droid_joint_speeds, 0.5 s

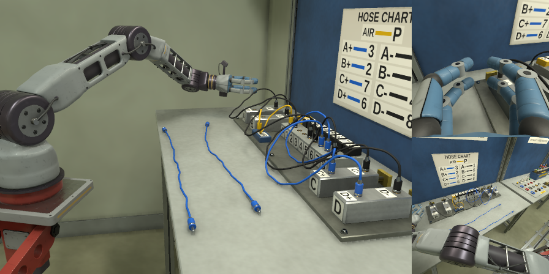R joints 22 63 59 -100 69 -148, 991 -530 134, 1 -100 -5, -100 -2 4, 20, tips 18 -18 146, 18 18 147, -18 18 147, -18 -19 147. Torso joints 330. Base. Camera -469 -620 402, 93 18 -32, 19 -98 0

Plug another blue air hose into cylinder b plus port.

[-0.13, -0.67, 0.62, 0.98, -0.18, 0.02, 0.84, 0.000, 0.000, 0.000, 0.000, 0.000, 0.000, 0.000, 0.000, 0.000, 0.000, 0.000, 0.000, 0.000, 0.000, 0.000, 0.000]
